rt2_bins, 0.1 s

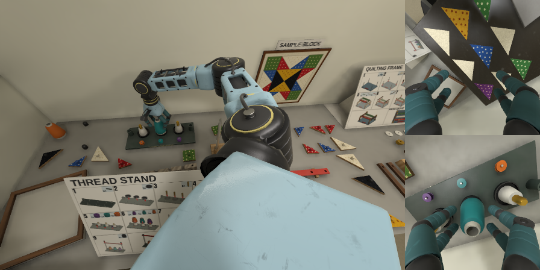R 494 -425 78, 1 -1 -100, 98 21 0, 53, tips 19 -34 130, 19 35 130, -19 34 131, -19 -34 131. L 434 315 313, 0 0 -100, 13 99 0, 80, tips 18 48 131, 19 -48 131, -19 -49 131, -19 48 131. Base. Head -64 52. Camera 87 -68 634, 27 -55 -79, -90 -44 0

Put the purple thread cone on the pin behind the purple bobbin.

0 128 128 140 128 128 128 131 128 128 128 128 128 128 128 128 128 128 127 128 128 128 128 128 128 128 70 128 128 128 128 128 128 128 128 128 128 128 128 128 128 128 128 128
